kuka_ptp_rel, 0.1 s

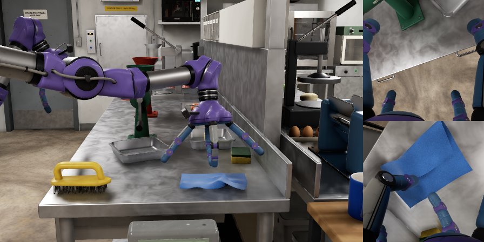R joints 67 10 26 31 -122 -17, 751 -445 936, -13 -24 -96, 64 72 -27, 34, tips 0 -26 179, 145 0 158, 0 27 179, -145 0 158. L joints 30 -11 116 72 -158 143, 629 153 1091, 46 -23 -85, -37 -93 5, 195, tips 0 110 179, 110 0 179, 0 -110 179, -110 0 179. Camera -88 -1166 1308, 68 70 -22, 71 -70 0

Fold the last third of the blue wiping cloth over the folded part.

R: PTP_REL {A1 1.72, A2 0.31, A3 -1.68, A4 1.42, A5 -0.83, A6 -2.91}
R: GRIP(32.5)
